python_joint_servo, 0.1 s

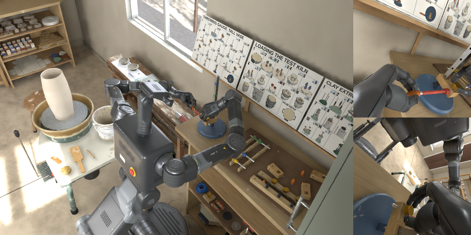R joints 93 8 -72 61 123 -94 -116, 488 70 112, 12 44 -89, -97 25 0, 22, tips 15 28 125, 24 64 125, 6 66 125, -10 40 66, -21 39 59. L joints 68 76 -70 106 129 -28 17, 499 226 86, -5 -86 -51, -100 5 0, 8, tips 15 -35 124, 23 -57 125, 6 -60 125, -10 -43 56, -22 -42 51. Torso joints 220. Base. Camera -438 -893 1315, 44 60 -67, 81 -59 0
right.servo_j([1.617, 0.140, -1.262, 1.073, 2.139, -1.644, -2.026])
right.gripper.move(0.022)
right.move_thumb(0.015, 0.028, 0.125)
right.move_index(0.024, 0.064, 0.125)
right.move_middle(0.006, 0.066, 0.125)
right.move_ring(-0.010, 0.040, 0.066)
right.move_little(-0.021, 0.039, 0.059)
left.servo_j([1.194, 1.328, -1.228, 1.857, 2.248, -0.492, 0.302])
left.gripper.move(0.008)
left.move_thumb(0.015, -0.035, 0.124)
left.move_index(0.023, -0.057, 0.125)
left.move_middle(0.006, -0.060, 0.125)
left.move_ring(-0.010, -0.043, 0.056)
left.move_little(-0.022, -0.042, 0.051)
torso.move(0.220)
base.move(0.000, 0.000, 0.000)

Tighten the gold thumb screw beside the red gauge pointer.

right.servo_j([1.615, 0.205, -1.280, 1.188, 2.130, -1.510, -1.880])
right.gripper.move(0.018)
right.move_thumb(0.015, 0.032, 0.124)
right.move_index(0.023, 0.064, 0.125)
right.move_middle(0.006, 0.063, 0.124)
right.move_ring(-0.010, 0.041, 0.066)
left.servo_j([1.196, 1.327, -1.228, 1.857, 2.248, -0.492, 0.303])
left.gripper.move(0.000)
left.move_thumb(0.014, -0.044, 0.122)
left.move_index(0.023, -0.054, 0.125)
left.move_middle(0.006, -0.054, 0.123)
left.move_ring(-0.010, -0.044, 0.056)
